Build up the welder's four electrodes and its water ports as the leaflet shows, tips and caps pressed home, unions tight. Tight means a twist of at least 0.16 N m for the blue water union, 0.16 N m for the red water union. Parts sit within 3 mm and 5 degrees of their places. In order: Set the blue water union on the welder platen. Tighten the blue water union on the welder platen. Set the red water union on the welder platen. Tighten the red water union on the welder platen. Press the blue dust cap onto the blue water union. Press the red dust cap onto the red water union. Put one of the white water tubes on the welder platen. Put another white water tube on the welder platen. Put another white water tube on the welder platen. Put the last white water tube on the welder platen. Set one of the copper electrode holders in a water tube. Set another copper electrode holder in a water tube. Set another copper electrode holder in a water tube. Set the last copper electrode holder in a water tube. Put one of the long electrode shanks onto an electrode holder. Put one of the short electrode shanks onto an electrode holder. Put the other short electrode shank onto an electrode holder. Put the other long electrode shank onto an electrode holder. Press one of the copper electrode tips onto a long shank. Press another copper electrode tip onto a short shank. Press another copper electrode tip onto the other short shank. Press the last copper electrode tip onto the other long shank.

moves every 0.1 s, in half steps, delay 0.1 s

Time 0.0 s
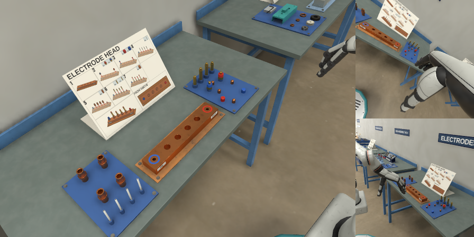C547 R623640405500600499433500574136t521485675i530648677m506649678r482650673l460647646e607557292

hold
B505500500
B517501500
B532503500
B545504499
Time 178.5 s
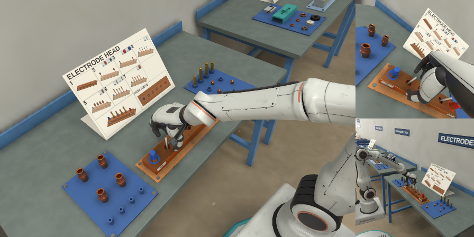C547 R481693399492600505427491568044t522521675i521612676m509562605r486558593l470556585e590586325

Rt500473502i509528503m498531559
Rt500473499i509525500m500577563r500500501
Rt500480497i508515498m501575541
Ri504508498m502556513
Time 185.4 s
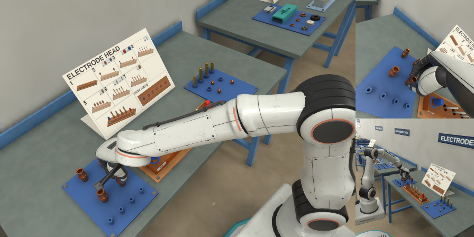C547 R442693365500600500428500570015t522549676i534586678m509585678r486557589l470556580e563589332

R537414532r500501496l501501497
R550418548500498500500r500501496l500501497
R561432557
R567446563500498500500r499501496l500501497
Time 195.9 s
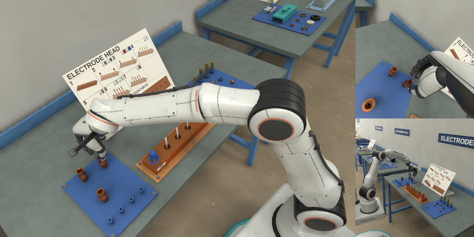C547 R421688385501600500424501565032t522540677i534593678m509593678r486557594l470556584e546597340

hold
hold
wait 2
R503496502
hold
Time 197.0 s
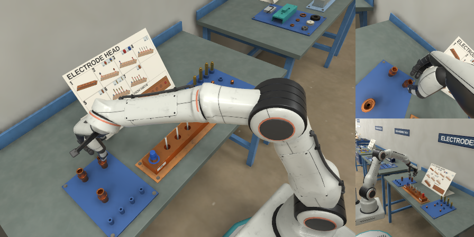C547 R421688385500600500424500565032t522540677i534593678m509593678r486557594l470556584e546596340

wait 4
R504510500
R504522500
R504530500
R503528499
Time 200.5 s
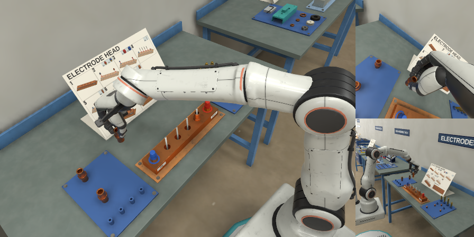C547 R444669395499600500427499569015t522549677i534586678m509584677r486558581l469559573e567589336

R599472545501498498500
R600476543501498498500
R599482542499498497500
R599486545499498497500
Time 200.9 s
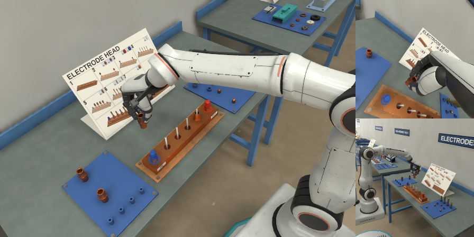C547 R465663404499600500426499567015t522549677i534586678m509584677r486560580l469560573e581586331

R603488547
R602492544501498498500
R597498541
R589502539
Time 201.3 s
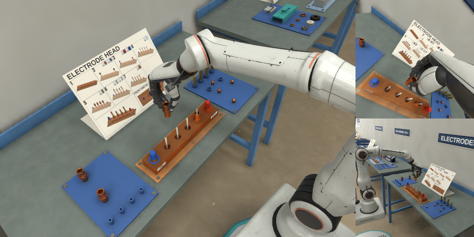C547 R486661414499600500425499566015t522549677i534586678m509584677r486560580l469560572e590586324

R560512528
R533520516
R513516506
hold
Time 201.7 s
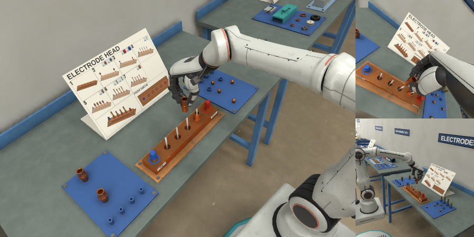C547 R500664420499600500425499566015t522549677i534586678m509584677r486560580l469560572e591587321

hold
R503496499501500498500
hold
hold
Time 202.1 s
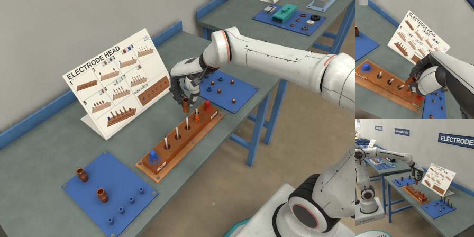C547 R500664420500600500425500566015t522549677i534586678m509584677r486560580l469560572e591587321

R500498500
hold
R500498500
R498500499
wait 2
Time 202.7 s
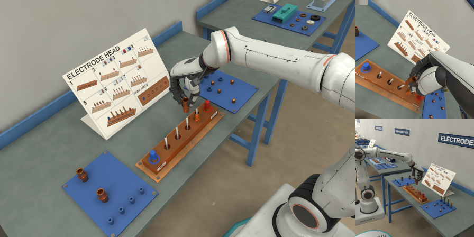C547 R500664420500600500425500566015t522549677i534586678m509584677r486560580l469560572e591587321

hold
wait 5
R503512499497500501500
R503528502494500501500
R503534502
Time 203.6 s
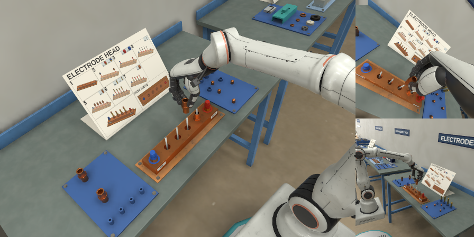C547 R500666420500600499425500566015t522549677i534586678m509584677r486560580l469560572e591587321

R504532500
R503526499
R501524498
R500526500
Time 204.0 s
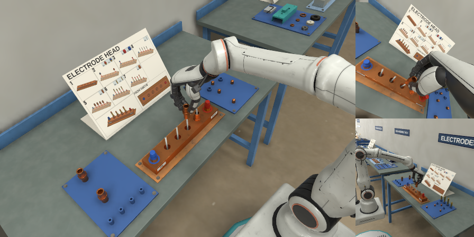C547 R500673420500600497425502566015t522549677i534586678m509584677r486560580l469560572e589586323

R502530501
R503534499
R503534499
R501530498
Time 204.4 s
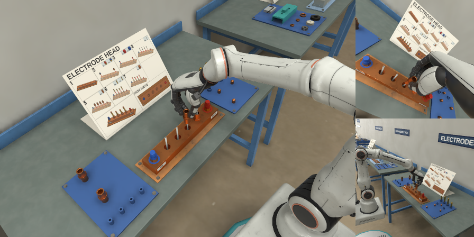C547 R500680420500600497425502566015t522549677i534586678m509584677r486560580l469560572e588586325

R501524498
R503514499
R503508499
hold
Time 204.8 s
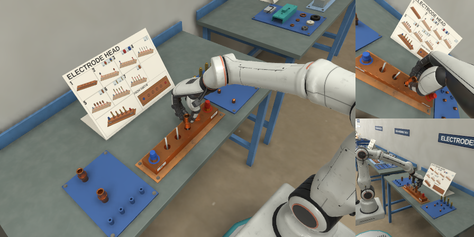C547 R501686420500600498425502566015t522549677i534586678m509584677r486560580l469560572e587586326

R500498500
Rt500515495m500494498r500501499
hold
hold
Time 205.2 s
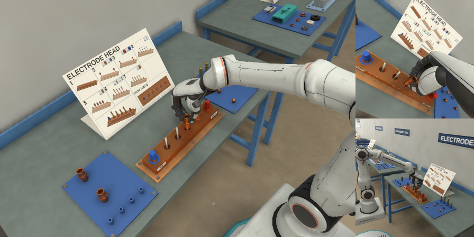C547 R500686420500600498425501566015t522549677i534586678m509584678r486560580l469560572e587586326

hold
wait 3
R503496499
hold
Rt502515496m500493497
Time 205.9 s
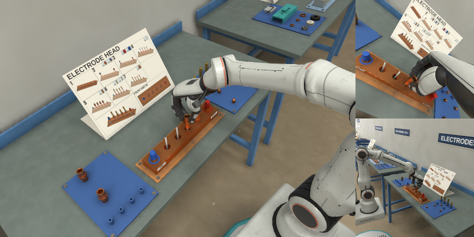C547 R500686420500600498425501566015t521549676i534586678m509585678r486561579l469560572e587586326

hold
hold
R502502497504500500500
R502504497506500501500
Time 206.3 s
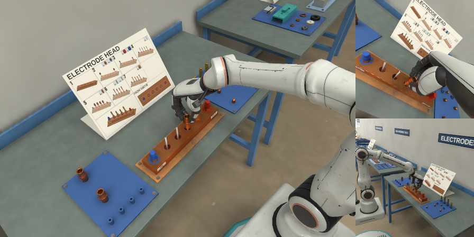C547 R501686420500600498425501566015t521549677i534586678m509585678r486561579l469560572e587586326

R502506497
R501506498502500501500
R501508498
R502508501
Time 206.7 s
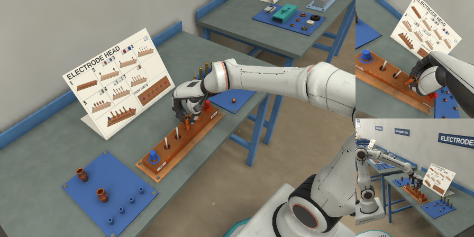C547 R501688420499600500425499566015t521549677i534586678m509585678r486561579l469560572e588586325

R502512501
R501516498
R501518498
R502514501
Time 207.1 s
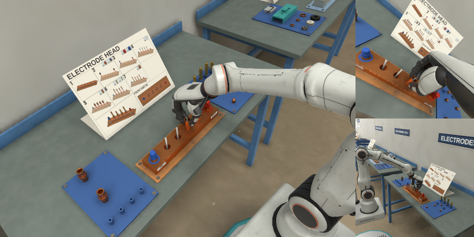C547 R501691420499600501425499566015t521549677i534586678m509585678r486561579l469560572e587586326

R502510501
Rt503515495
R501500498
hold
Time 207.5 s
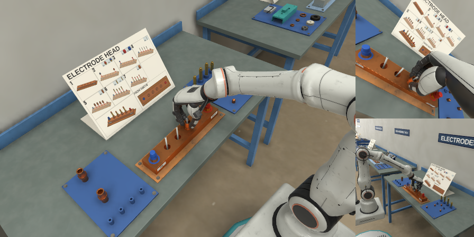C547 R501694420499600501425499566015t521549677i534586678m509585678r486561579l469560572e586586327

hold
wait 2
R502500501t501507498i499495499m500496499
R502500501500502500500t500499500i500499500m500499500
R501500498500504500500i500501500m500501500
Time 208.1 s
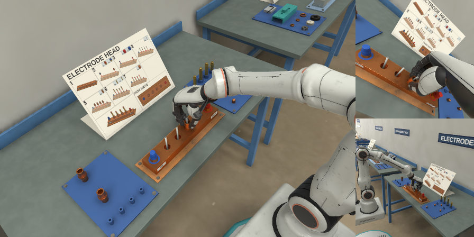C547 R501694420499600501425499566015t522549676i534586678m509585678r486561579l469560572e586586327

R501500498500504500500t500499500i500502500m500502500
Rt500499500i500503500m500503500
R501498498500502500500t500498500i500503500m500503500
R501478498t500493500i500506500m500507500r500500504l501497503
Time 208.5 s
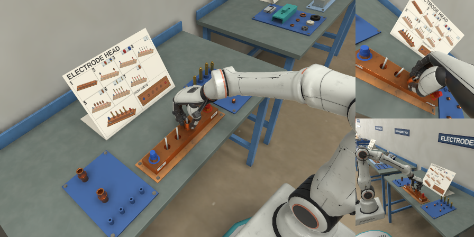C547 R501694420499600501426499567020t522546677i534588678m509587678r486561579l469560572e587586327

R503456499i500504500m500505500r500498505l500498504
R502442501r500497510l501497508
R496442495r500499506l500499505
R470456472r500500505
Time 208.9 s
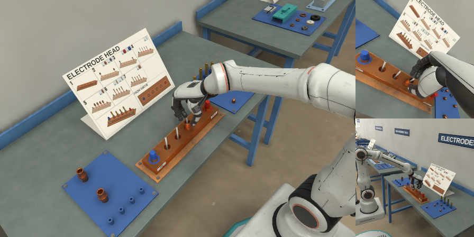C547 R501686420499600501427498568032t522540677i534593678m509593678r486559585l469557577e589586324

R446476447r500500503l501500502
R431490434l501500502
R426494430r500500503l501500502
R425496428r500500503l500500503
